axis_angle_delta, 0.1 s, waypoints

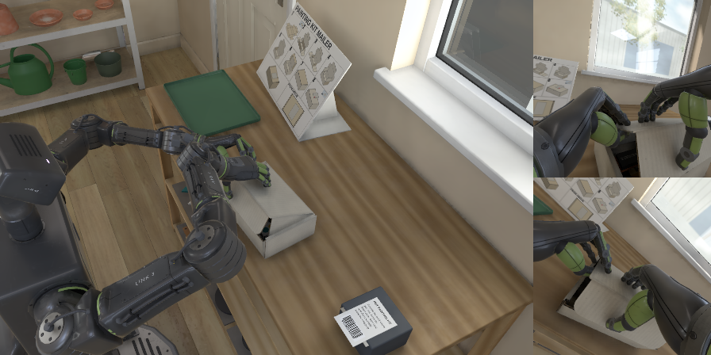R 523 37 916, 18 1 -98, 98 6 18, 80, tips 16 1 124, 21 96 125, 4 97 125, -12 94 121, -28 95 107. L 564 96 925, 36 -82 -44, -83 -7 -55, 3, tips 9 -28 124, 20 -40 121, 4 -51 126, -12 -56 122, -28 -48 109. Base. Camera 138 -763 1843, 34 62 -71, 88 -47 2

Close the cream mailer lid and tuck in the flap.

right position: 0.9 -0.2 1.0; rotation: -0.08 0.99 0.09 1.1; gripper: 6.3; thumb: -0.1 0.2 0.0; index: 0.0 -0.4 0.1; middle: 0.0 -0.8 0.1; little: 0.0 -0.1 0.0
left position: 0.2 0.2 0.0; rotation: 0.10 0.99 0.13 3.9; gripper: 0.0; thumb: 1.0 -3.8 -1.6; index: -0.1 1.2 -0.7; middle: 0.2 1.4 -0.7; ring: 0.0 0.7 -0.2; little: 0.0 0.0 0.0
base: 0.0 0.0 0.0
